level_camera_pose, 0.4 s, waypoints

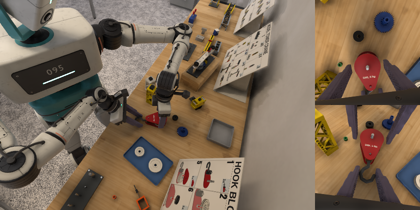R -33 706 378, 60 80 5, 8 0 -100, 42. L 66 681 386, 0 100 0, 8 0 -100, 85. Base. Camera 725, 6 83 56, 100 -8 0
R492676345560580505508500400042 L516670347500600500508500400085 B500500500

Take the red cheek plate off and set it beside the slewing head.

R492676345560580505508500400034 L516670347500600500508500400075
